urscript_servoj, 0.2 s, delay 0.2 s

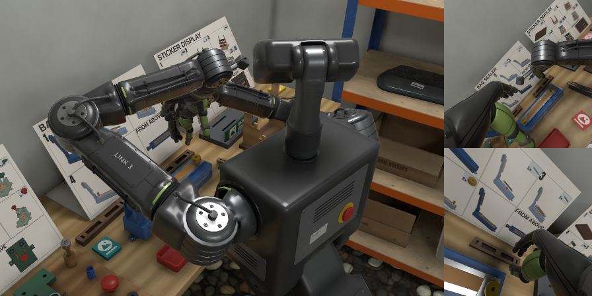R joints 60 28 -53 101 42 -91 45, 538 -104 113, -7 -1 -100, 99 15 -7, 22, tips 15 28 124, 24 66 126, 6 65 125, -10 40 66, -22 39 60. L joints 110 17 -74 120 81 -108 100, 361 -3 304, 0 0 -100, -100 0 0, 96, tips 15 12 123, 21 -106 124, 4 -106 125, -13 -107 122, -28 -104 102. Torso joints 379. Base. Camera -399 578 946, 59 -53 -60, -67 -74 0
servoj([1.0484, 0.4954, -0.9293, 1.7666, 0.7272, -1.5954, 0.7802]) # right
rq_move(197) # right
set_thumb([0.015, 0.028, 0.124]) # right
set_index([0.024, 0.066, 0.126]) # right
set_middle([0.006, 0.065, 0.125]) # right
set_ring([-0.010, 0.040, 0.066]) # right
set_little([-0.022, 0.039, 0.060]) # right
servoj([1.9225, 0.2894, -1.2869, 2.0970, 1.4175, -1.8797, 1.7428]) # left
rq_move(0) # left
set_thumb([0.015, 0.012, 0.123]) # left
set_index([0.021, -0.106, 0.124]) # left
set_middle([0.004, -0.106, 0.125]) # left
set_ring([-0.013, -0.107, 0.122]) # left
set_little([-0.028, -0.104, 0.102]) # left
set_torso([0.379])
set_base([0.000, 0.000, 0.0000])

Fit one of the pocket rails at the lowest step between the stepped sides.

servoj([1.0233, 0.3995, -0.9886, 1.5787, 0.7235, -1.4744, 0.6474]) # right
set_thumb([0.015, 0.028, 0.125]) # right
set_index([0.024, 0.066, 0.125]) # right
set_middle([0.006, 0.066, 0.125]) # right
set_little([-0.021, 0.039, 0.060]) # right
servoj([1.9228, 0.2889, -1.2861, 2.0985, 1.4187, -1.8801, 1.7448]) # left
set_base([0.000, 0.000, -0.0001])
